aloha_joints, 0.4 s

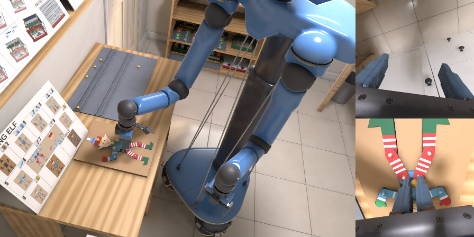R joints -12 25 87 -1 -111 50, 565 -115 52, 0 -1 -100, 61 79 -1, 13. L joints 15 -1 117 0 -114 0, 408 303 27, 3 1 -100, -26 97 0, 94. Torso joints 654. Base. Camera 964 578 1120, -47 -49 -74, -80 58 13
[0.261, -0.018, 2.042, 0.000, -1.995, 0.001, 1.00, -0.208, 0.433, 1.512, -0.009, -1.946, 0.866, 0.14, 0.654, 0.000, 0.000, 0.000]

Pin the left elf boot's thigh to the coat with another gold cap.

[0.262, -0.018, 2.042, 0.001, -1.996, 0.001, 1.00, -0.219, 0.442, 1.470, -0.004, -1.910, 0.879, 0.00, 0.654, 0.000, 0.000, 0.000]
